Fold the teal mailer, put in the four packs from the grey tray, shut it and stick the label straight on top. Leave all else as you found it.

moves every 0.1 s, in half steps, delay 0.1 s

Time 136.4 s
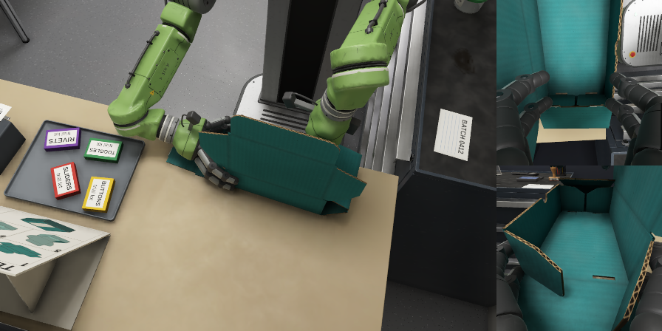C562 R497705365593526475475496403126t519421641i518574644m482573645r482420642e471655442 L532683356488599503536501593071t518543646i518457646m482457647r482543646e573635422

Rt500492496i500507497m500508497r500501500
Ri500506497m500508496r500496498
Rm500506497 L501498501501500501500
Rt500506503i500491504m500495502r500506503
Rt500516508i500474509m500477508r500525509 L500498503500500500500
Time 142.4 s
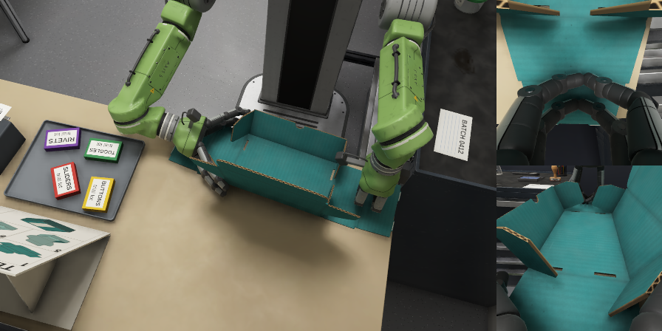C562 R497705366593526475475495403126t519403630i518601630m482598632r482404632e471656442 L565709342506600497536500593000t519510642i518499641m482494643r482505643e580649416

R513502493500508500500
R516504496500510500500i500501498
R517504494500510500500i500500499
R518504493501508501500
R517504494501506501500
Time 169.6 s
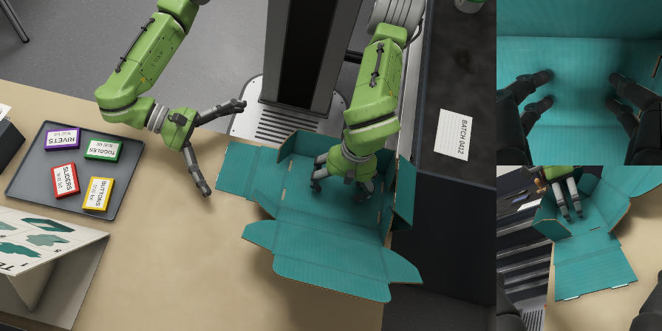C562 R491696363591532472463528412126t518399627i518602629m482602629r482400630e471650443 L551708347500600500596500474069t518542647i518457646m482458646r482543647e576655419

R492482500535502495500e487484476 L500514503
R493490499532500495500e488494477 L500514503500500500500e499504499
R494498497527500496500 Li500499501m500499501e499504501
R496500499517500497500 L493514507m500498501
L483514514
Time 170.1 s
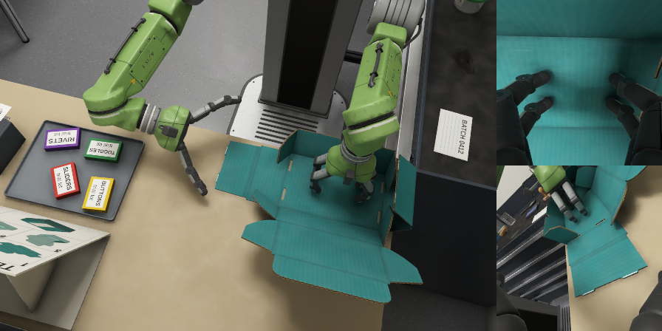C562 R489693363592534481464555425126t518399627i518602629m482602629r482400630e468647438 L551708347499600499596500473069t518543647i518458646m482458646r482543646e576655419

L473514521i500497501
L468514530m500496501r500497501
L464516531i500495501m500495500
Rm500501499 L464516531t501500499i500494501m500494500r500496500
R501502501 L464516531i500493501r500495500
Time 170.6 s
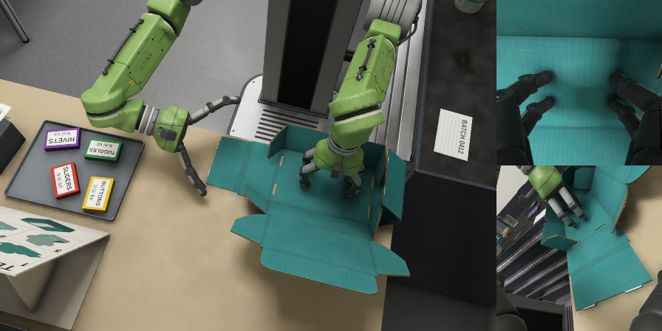C562 R488693363592535482464557426126t518399627i518602629m482602629r482400630e467646437 L544708351499600498596500474066t518543647i518461646m482460647r482546647e574655422

L464516531503502500500i500492502m500495501r500494501
L464516531t500500501i500491502r500494501
L464516531i500490502r500493501
Rm500502499 L465516533i500489501m500499500r500493500
L465516533r500493500
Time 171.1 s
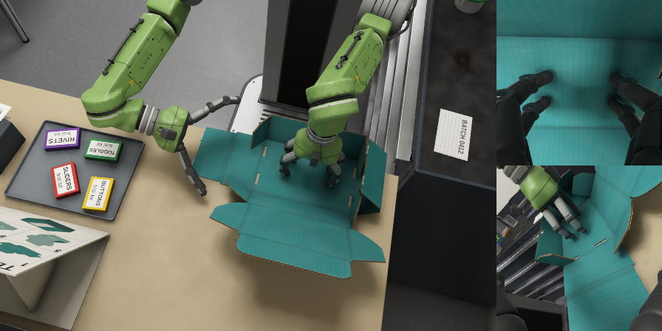C562 R489693363592535482464557426126t518399627i518602629m482602629r482400630e467646437 L534708358499600498596500473067t519543647i518460647m482454647r482545647e572655424

Rm500502498 L464516531501502499500i500489501m500501500r500493500
L465516530m500502500r500493500
L471516527i500489501m500503500
L480516523i500488500m500503499
L490516516m500503499
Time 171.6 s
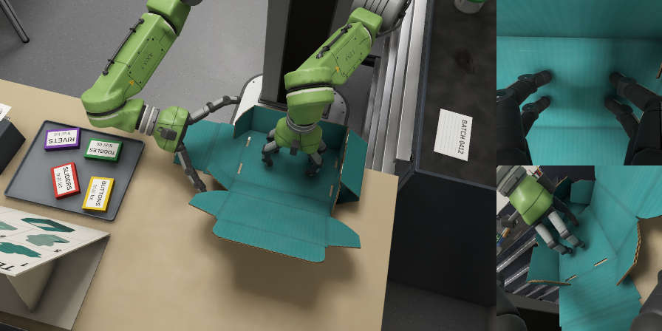C562 R489693363592535482464557426126t518399627i518602629m482602629r482400630e467646437 L525708364499600498596501472068t519543647i518459647m482454647r482542647e569655427

Li500488500
Rm500503498 Lm500501500r500497500
Lt499500499r500498500
R503502500 Lr500499500
R517500494504502499500m500503497 Li500493501
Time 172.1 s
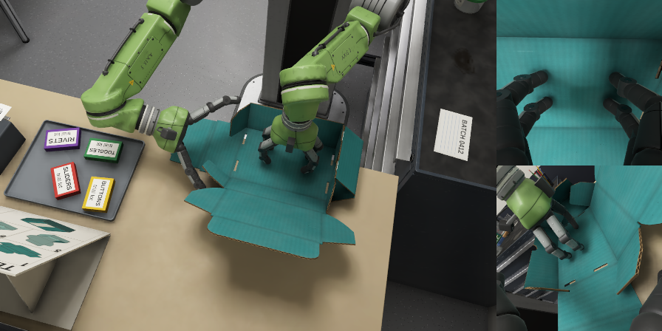C562 R489693363592535482464557426126t518399627i518602629m482602629r482400630e467646437 L524708365499600499596500472072t519543647i518455646m482457646r482540646e569655427

R532498490507502499500 Lr500500501
R541498490m500501498 Li500493501r500500501
R542496488506500497500m500499500 Lt501500500i500493501r500501501
R539496488 Li500494501
R535496490503502497500
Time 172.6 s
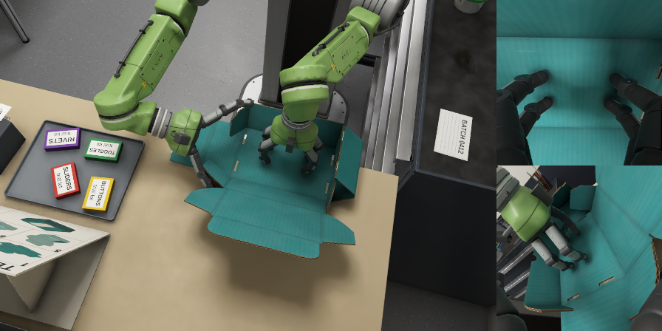C562 R497692360592535482463561429126t518399627i518602629m482601629r482400630e472647437 L524708365499600499596501472072t518543646i518455646m482457646r482541646e569655427

R535496493501502499500 Lr500502501
R534494497i500499501 L501516507
R526494508497496500500m500504496 Li500495501
R520492520493496501500m500505496 Li500496501
R514496525489494500500i500497502
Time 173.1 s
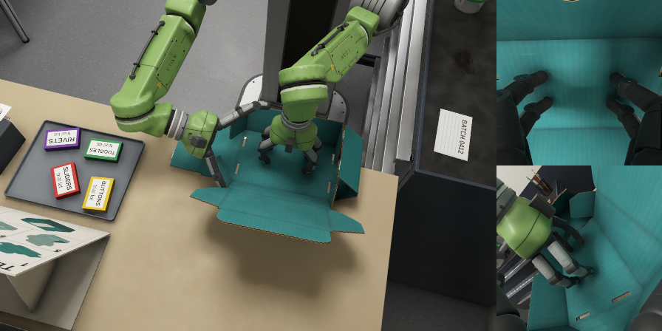C562 R503691359592535481463561430126t518399627i518604627m482600630r482400630e475648439 L524708365499600499596500473072t519543646i518455647m482457646r482544647e569655427

R510500527484490502500i500496503m500505496 Li500497501
R506510525477486500500 Lr500498501
R503520525470482499500 Li500497501
R500526525467480499500m500500499 Li500497501r500497501
R497528525469480500500m500499500
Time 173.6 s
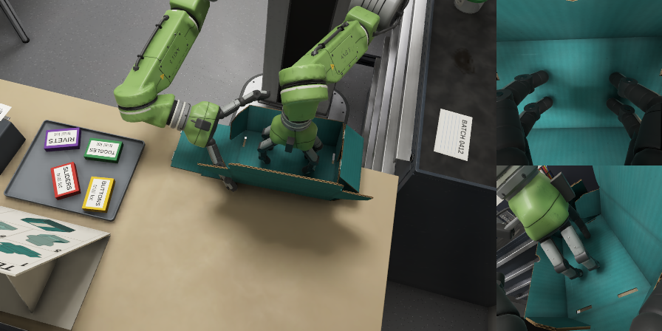C562 R504693366592533481467547418126t518399627i518602629m482606626r482400630e477651445 L524708365499600498596500473072t519543646i518455647m482457646r482545647e569655427

R496528524469482500500m500499500 Li500498501r500496500
R495526523469482500500m500501499
R496528518469484500500 Li500499501
R497532514469488500500m500503498
R496534513469490500500m500502499 Li500500501r500496501
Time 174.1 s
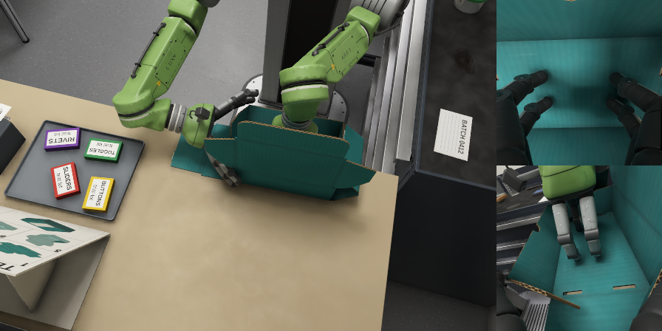C562 R502699371595529486480519404126t518399627i518601629m482601629r482400630e475655445 L524708365499600499596501473072t519543646i518455647m482457646r482544646e569655427

R499532510472492500500
R513522504483508500500i500501500m500499501 Li500501501r500495501
R527512501494524500500
R524504501500520500500i500499501 Li500501501
Ri500495504 Li500502501
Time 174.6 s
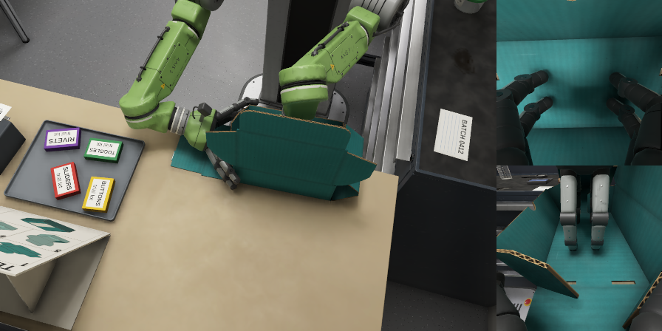C562 R503705372594526476476500403126t518399627i518606625m482603629r482400630e477660450 L524708365499600499596500473072t519543646i518455647m482457646r482545647e569655427

Ri500494505 Lr500494500
Ri500495505
Ri500495504 Li500502501r500493500
hold
Ri500493505 Li500503501r500492501
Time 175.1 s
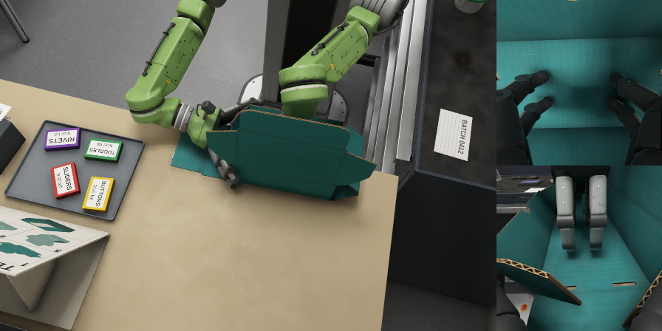C562 R504705372593526473472500404126t518399627i518605626m482602629r482400630e479661452 L524708365499600499596501472071t519543646i518456647m482457646r482545646e569655427

Ri500494504
hold
Lr500491501
Ri500498502 Li500503501r500491500
R506502503t500506505i500499501m500493504r500507504 Li500504501r500490500
R503502500499496501500t500512510i500499501m500487508r500512508
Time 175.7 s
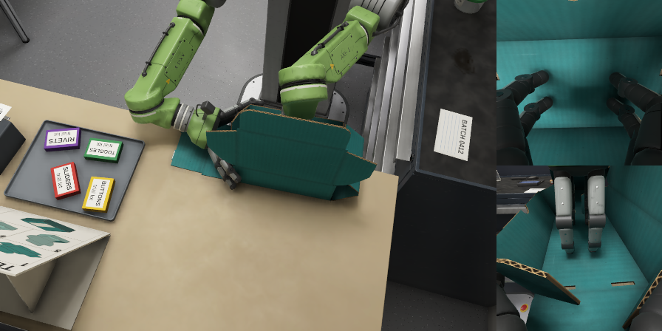C562 R504705372593525472471500404126t518399627i518601629m482602629r482400630e478661452 L524708365499600499596500472071t519543646i518456647m482457646r482545647e569655427

R499502496497494503500t500512510i500499500r500513508
R497502494497494503500t500502501i500492506m500497502r500505503
R496502493496496501500i500491507m500498502r500502501 Li500505501r500491500
R496500493496496501500t500502500i500492506m500495503r500505502
R496500493499494501500t500506504i500489506m500492504r500506503 Lr500491500
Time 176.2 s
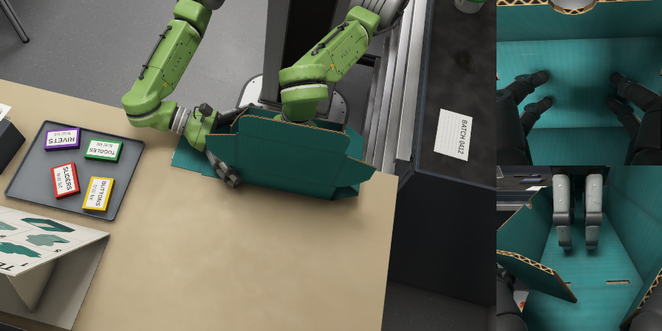C562 R502706370593526474474498403126t518408634i518598632m482593635r482412638e477660449 L524708365499600499596500472071t519543646i518456647m482457646r482543647e569655427

R494500492499494501500 Lr500491500
R496500490496496501500i500493504 Li500506500
R494500492496496501500t500503503i500495503m500496502r500503502
R496500493t500503502
Rt500504503i500496502m500497502r500504502 Lr500493500
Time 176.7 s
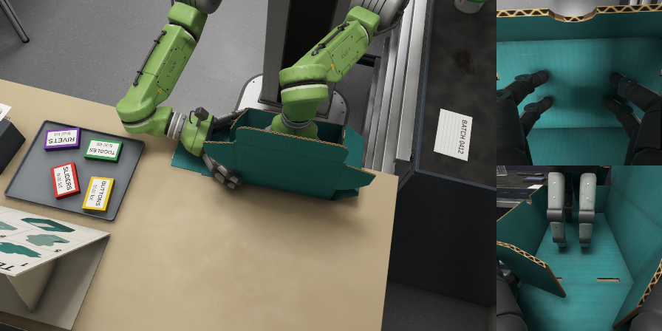C562 R500706368594525478478495403126t518412637i518590636m482585639r482418641e474659444 L524708365499600499596501472071t519543646i518456646m482457646r482542646e569655427

Rt500505503i500495503m500495503r500508504
Rt500505503i500494503m500494503r500510505 Li500507501
Rt500506503i500492504m500493503r500513505
Rt500506503i500490505m500493503r500515506 Li500507501r500494501
Ri500490505m500492503r500516506 Li500507501
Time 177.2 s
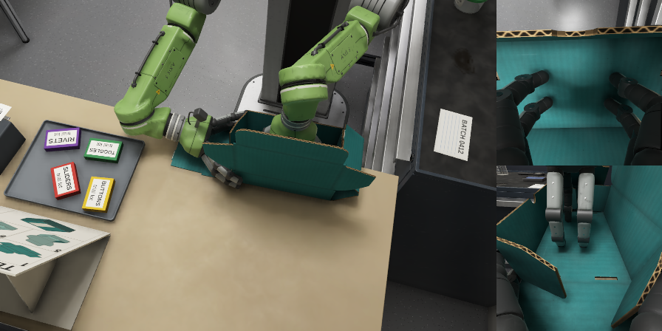C562 R500706368594526478478496402126t518417640i518586638m482578642r482419642e474658444 L524708365499600498596501472071t519543646i518456646m482457646r482541646e569655427

Rt500505502i500491504m500491503r500517506 Lr500495501
Ri500492504m500490504r500518507
Rt500501501i500497502m500493503r500515506 Li500507500
Rt500497499i500502499m500497501r500511504 Lr500496500
Rt500496498i500504498m500501500r500507503
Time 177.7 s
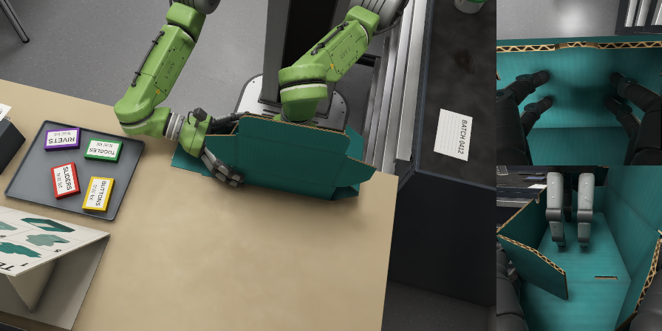C562 R500706368594525478478495403126t518421642i518580641m482576644r482421643e474658444 L523708365499600498596500473070t519543646i518457647m482457646r482542647e569655427

Rt500496498i500504498m500503499r500504502 L506512503t500495500m500504500r500494500
Rt500499499i500501500m500506497r500500501 L507498501501496499500t500494500i500508500m500508500r500492500
Rt500499500i500501500m500506497r500499500 L510484501501494499500t500485499i500523497m500522497r500478497
Rt500499500m500506497 L508468500500492500500t500475495i500535491m500535491r500465490
Ri500498501m500503498r500502500 L506452500t500503501i500495501m500495501r500506501
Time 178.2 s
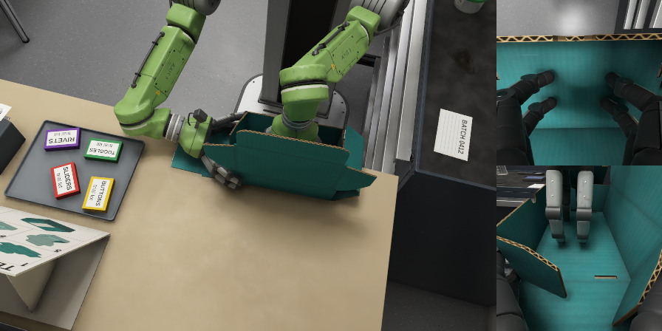C562 R500706367594526478478496402126t518416640i518587638m482581641r482417641e474658444 L525707365500600499597500475053t519535646i518466646m482467646r482532646e569654427

Rt500502501i500496502m500499500r500505502 L506432500500498500500
Rt500504502i500494503m500496502r500506502 L508418497r500522504
Rt500507503i500489505m500492504r500510504 L508412497
Rt500509504i500484507m500487505r500514505 L518416496501500501500
Rm500489504r500514505 L544430493503500508500r500501500
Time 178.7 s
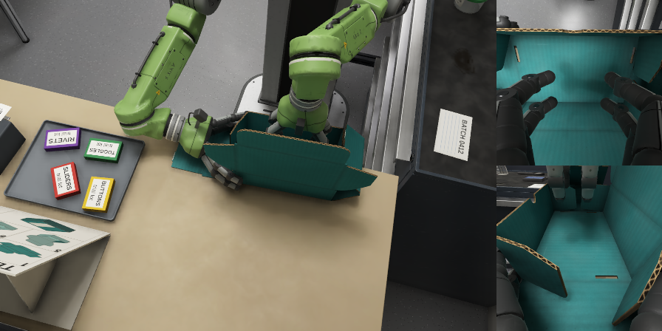C562 R500706368594526478478495402126t518418641i518585639m482580642r482420642e474658444 L526688364499600499597500478059t519538647i518463647m482463647r482537647e569645426

Rt500504502i500493503m500494502r500509504 L571446488504500516500
Rt500499499i500502499m500500501r500504502 L592466481507500521500
Rt500496498i500505498m500502499r500501501 L596488476507500527500
Rt500495498i500506498m500504499r500499500 L587506477509500531500
Rt500496498i500504498m500504498r500498499 L575518481509500534500
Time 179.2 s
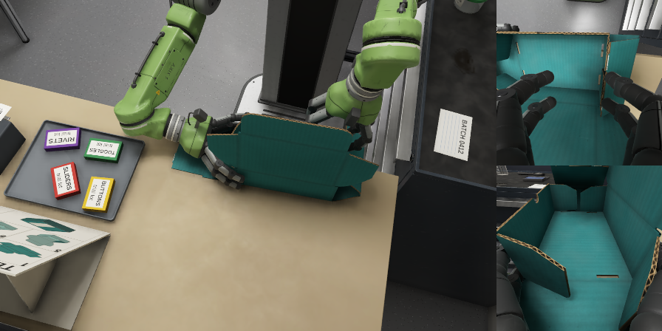C562 R500706368594526478478495402126t518420642i518581640m482579642r482422643e474658444 L544676360483598503596518478060t519538647i518462647m482462647r482538647e579639427

Rt500497499i500502499m500504498r500498499 L564530487507500535500
Rm500504498r500498499 L552536490507500535500
Rt500499500i500501500r500498499 L547536490507500535500
Rt500502501i500497502m500499500r500501501 L542536491507498535500
Rt500504502i500494504m500496502r500504502 L535538493507498535500
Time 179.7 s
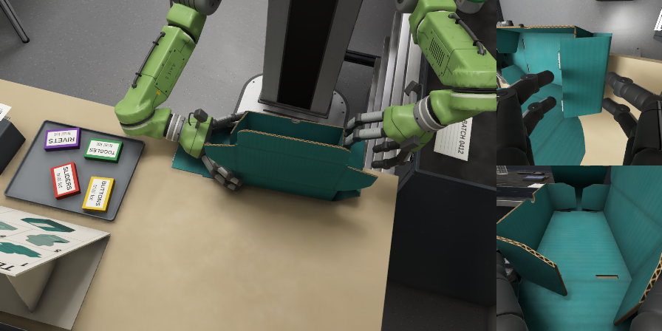C562 R500706368594526478478495402126t518414640i518588637m482584640r482418641e474658444 L560684356451587510584550480060t519538647i518462647m482462647r482538647e589643425

Rt500505502i500491504m500495502r500506502 L523542497507500535500
Rt500505503i500491505m500494503r500507503 L503544503507500535500
Rt500504502i500492504 L485540507507500532500
Rt500505502i500492504m500495502r500507503 L468526510506500525500
Rt500502501i500496502m500498501r500505502 L458512512503498517500
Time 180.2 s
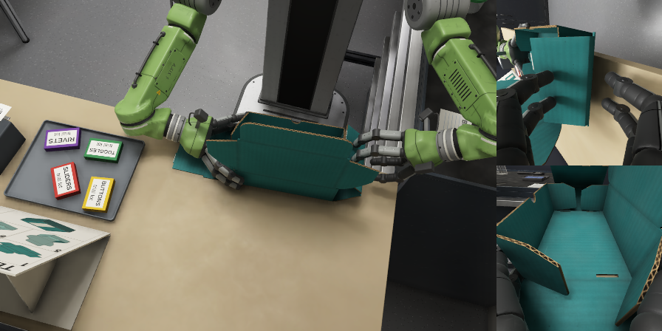C562 R500706368594526478478495402126t518418642i518583640m482579642r482421643e474658444 L562695355425564517563576486060t519538647i518462647m482462647r482538647e595648420

Rt500499499i500499500m500501499r500502501 L453500513502498510500
Rt500497499i500502499m500503499r500500501 L456492510500500503500
Ri500503498m500504498r500498499 L460486509497500494500
Rt500498499i500502499m500504498r500498499 L469486509497500492500
Rt500499499i500501500m500504498r500498499 L483492506
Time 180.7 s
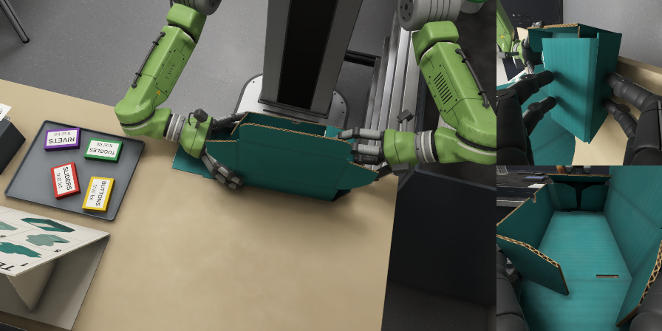C562 R500706368594526478478495402126t518416641i518586639m482581641r482419642e474658444 L551695358421559517558581487061t519538647i518462647m482462647r482538647e592651423

Rt500499499r500498499 L494496503500500497500t499499499r500499500
Rt500501500i500496502m500499500r500501500
Rt500505503i500490505m500494503r500507503
Rt500508504i500486507m500490505r500512505
Rt500515507i500475510m500478508r500523508 Lr500498500
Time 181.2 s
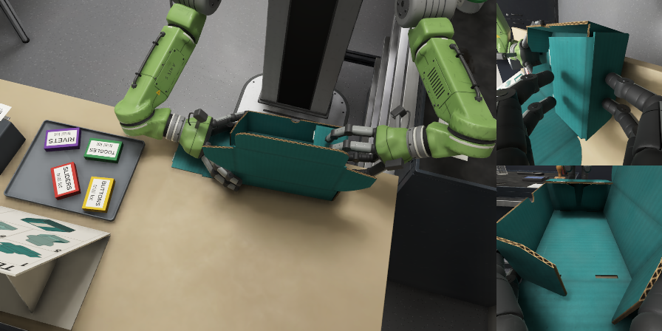C562 R500706367594526478478495403126t518416640i518587638m482582641r482419642e474659444 L549694358423562517560579486061t518538646i518462647m482462647r482539647e591651424

R501498501t500522507i500464510m500467508r500535508 L499500501499500499500
R503498500t500517505i500474507m500472506r500531507 L497500500
R504498501t500504501i500488504m500485504r500520506 L496498501500500497500
Rt500499499i500496502m500493502r500512504 L496498501500500497500r500497500
R504498501t500496498i500501500m500498501r500507503 L496498501499500499500t501498501
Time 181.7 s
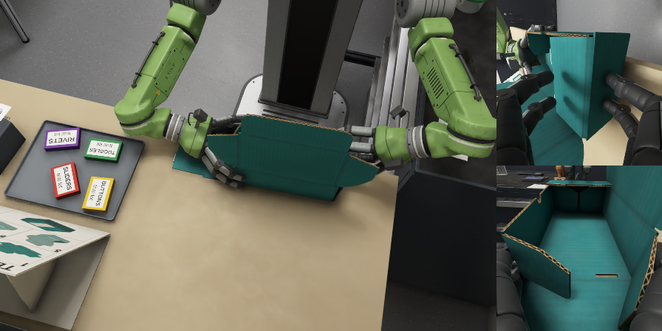C562 R500706367594525477478495403126t518426644i518576643m482575644r482423644e474658444 L549694358424563516562577486061t518539646i518462647m482462647r482539647e591650424

R504498501t500494498i500504499m500501500r500503502 L497500500499500499500
Rt500493497i500506498m500503499r500501500
Rt500495497i500506497m500504498r500499499 L499498501r500497500
Rt500497498i500504498m500504498r500498499
Rt500498499r500497499
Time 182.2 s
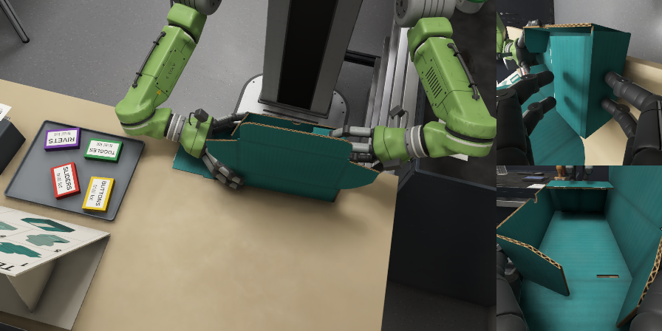C562 R501706367594526478478495403126t518417640i518586639m482580642r482421643e474659444 L548694358425564516563576486060t519538647i518462647m482462647r482538647e590650424

Rt500501501i500495503m500499500r500502501
Rt500507503i500487506m500492503r500510504 Lt500499500
Rt500514506i500477509m500481507r500521507 Lt500499499
Rt500520507i500467510m500471508r500532508
Ri500474508r500531507
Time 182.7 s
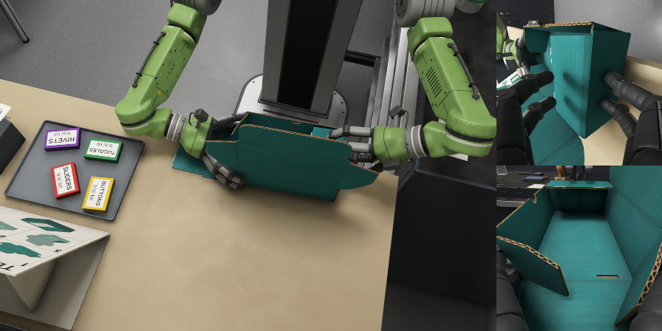C562 R501706367594526478478495403126t518421642i518581641m482578643r482423643e474659444 L548694358425564516563576486060t519538647i518462647m482462647r482537647e590650424

Rt500504502i500489505m500486505r500519506 Lt499499500
Rt500498500i500497502m500494503r500511504
Rt500495498i500501500m500498501r500506503
Rt500498499m500498500r500504501 Lr500499500
Rt500502500i500498500m500499500r500501500 Lr500499499
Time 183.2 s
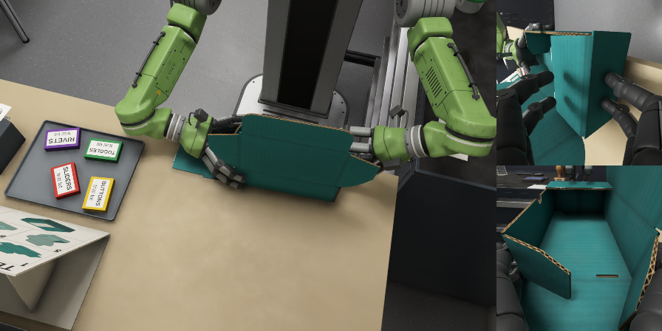C562 R500706367594525477478495403126t518423644i518579642m482577643r482423643e474659444 L548694358425564516563576486060t518538646i518462647m482462647r482538647e590650424

Rt500503501i500498501m500499501r500500501
Rt500501500i500499501m500500501r500499501
Rt500499499i500500501m500501500r500499500 Lt501500500
Rt500498498i500500501m500501500r500499500
Rt500490494i500505499m500508496r500492495
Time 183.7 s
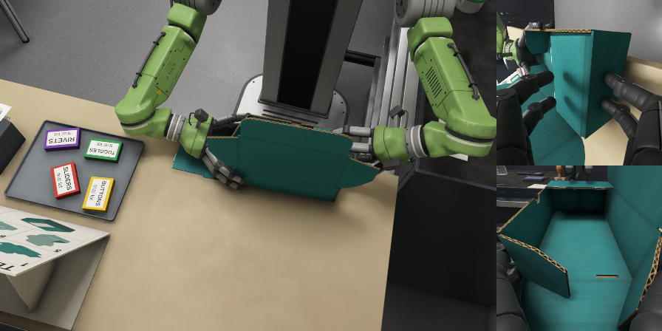C562 R501706367594526478478495403126t518422642i518582640m482579643r482420643e474658444 L548694358425564516563577486060t518538646i518462647m482462647r482538646e590650424

Rt500487493i500506498m500508496r500492495
Rt500487493i500503499m500505498r500495497 Lr500499501
Rt500500501i500495503m500496502r500506503
Rt500509505i500487506m500488505r500513506 Lt499499500
Rt500510506r500512506
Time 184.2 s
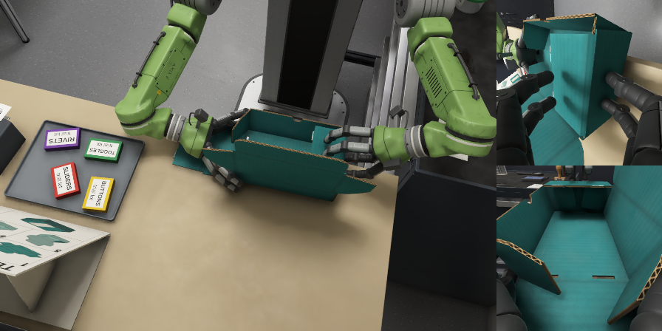C562 R501706367594526478478495403126t518408635i518590638m482586640r482414639e474659444 L548694358425564516563576486061t519539647i518462647m482462647r482538647e590650424

Ri500488505m500493503
Rt500504503i500491504m500495502r500510504
Rt500504503i500492504m500494503r500511505
Rt500503502m500493503
Rt500501500i500498501m500497501r500507503 Lt500498500
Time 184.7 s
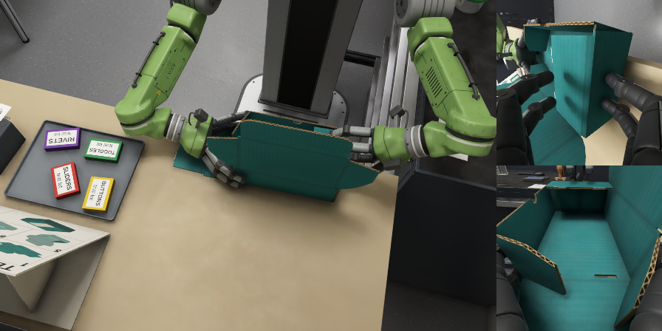C562 R500706367594526478479495402126t518416640i518580642m482576644r482419642e474658444 L548694357425564516563576486061t518539647i518462647m482462647r482538647e590650424

Rt500498499i500501500m500499500r500505502
Rt500497498i500503498m500502499r500503501e497486494 L497500503500500500500t500499500i500502500m500502500e499490499
Ri500503499m500503499r500502501 L499504501497500489500i500505500m500505500r500499500e494488500
Ri500501500m500505499r500501501 L500508500494502475500t501500500
Rm500504498 L501510501493502468500i500505500m500505500r500500499
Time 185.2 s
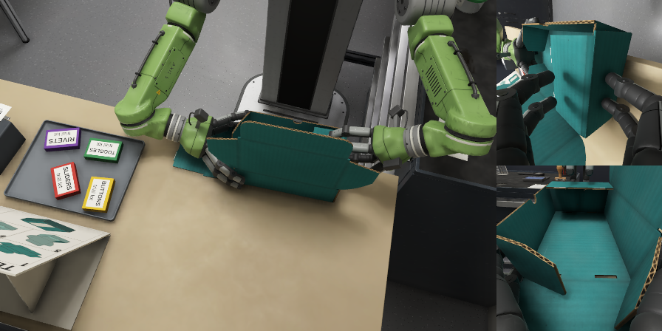C562 R501705367594526478479495402126t518414639i518584640m482578643r482419642e473656443 L548694357427567515565574485059t518538647i518463647m482464647r482538647e590649424

Ri500498501r500501501 L501510501491500466500i500506500m500505500
Ri500498501m500502499r500501500 L499508501493500468500t500493499i500509498m500509498r500490499
Rt500502502i500495503m500498501r500504502 L496504501493500468500
Rt500505503i500491504m500493503r500509504 L494504503493500468500t499493499i500508498m500508498r500490499
Rt500505503i500490505m500492504r500510504 L493506504493500468500
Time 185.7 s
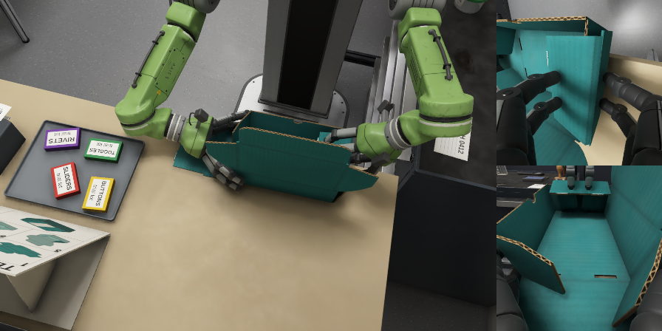C562 R501706367594526478478495402126t518413638i518585640m482582642r482418642e474657443 L549697357451587510584550480047t519534646i518471646m482471646r482533646e586648426

Rt500503501i500494503m500497501r500506502 L493508504493500468500t500497500r500494499
Rt500500499i500498501m500501500r500503501 L493506504493500468500t500495500i500507499m500507499r500492499
Rt500498499i500501500m500502499r500501501 L493506504493500468500t500494499i500507499m500507499r500491499
Ri500502499m500502499r500501501 L494508503493500470500t500493499i500508499m500508499r500490499
Ri500499500m500502499r500501501 L494508503493500470500t500493499i500509498m500509498r500489498
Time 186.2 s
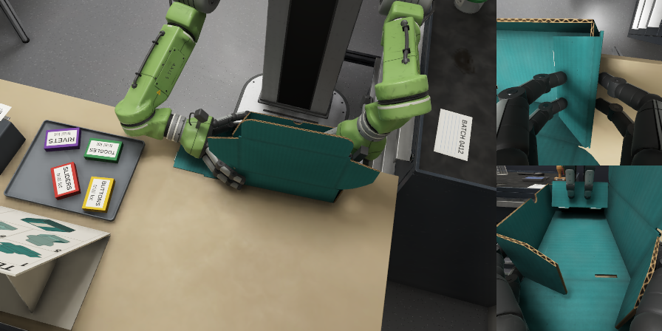C562 R501706367594526478478495402126t518415639i518582641m482579643r482419642e474657443 L548699357480598504595521478033t518528646i518479645m482478645r482527645e581648428

Ri500499500m500503499r500501500 L492506503493502470500t500493499i500509498m500509498r500488497
Rr500501500 L494504503496502482500t500496500i500505500m500505500r500492499
Rt500499500m500502499r500501500 L497502503499500493500t500499500i500500501m500500501r500496500
Ri500498501 Li500497501m500497501r500499500
Rm500501499 Lt500501500i500496501m500496501r500500501
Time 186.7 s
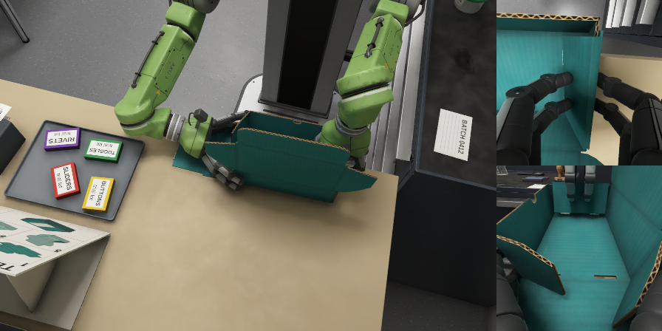C562 R500706367594526478478495403126t518413639i518585639m482582642r482417641e474657443 L547700357500600499597499477023t518523645i518485645m482484645r482522646e577648427

Ri500499501r500501501 Lt500502500i500496501m500496501r500501500
Lt500502501i500497501
Rt500501500
Li500498500m500498500r500501500
hold
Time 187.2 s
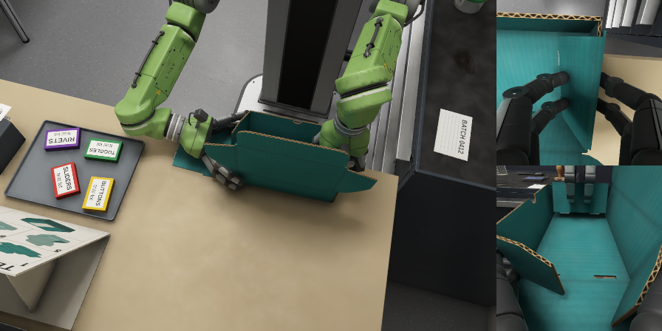C562 R500706367594526478478495403126t518412638i518587639m482583641r482417641e474657443 L547700357500600499597500477030t518526646i518480646m482480646r482525646e577648427

Ri500496502m500499500r500503501 Li500499500m500499501
Rt500504502i500491505m500494503r500507504
Rt500505502i500489505m500493503r500509504 Lt500501500
Rt500506503i500488506m500491504r500511505 Li500499500
Rt500503502i500492504m500495502r500508503
